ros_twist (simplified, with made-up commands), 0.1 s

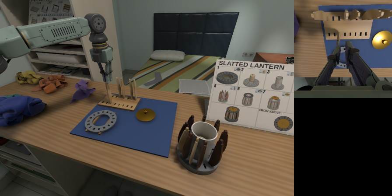R 802 0 966, 0 -1 -100, -13 -99 1, 12. Base. Camera 232 -313 1265, 81 16 -57, 17 -98 -2

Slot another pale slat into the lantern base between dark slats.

twist: {linear: {x: 0.027, y: 0.038, z: -0.013}, angular: {x: 0.01, y: 0.02, z: 0.04}}
gripper: {position: 0.012}
cmd_vel: {linear: {x: 0.000, y: 0.000}, angular: {z: 0.00}}
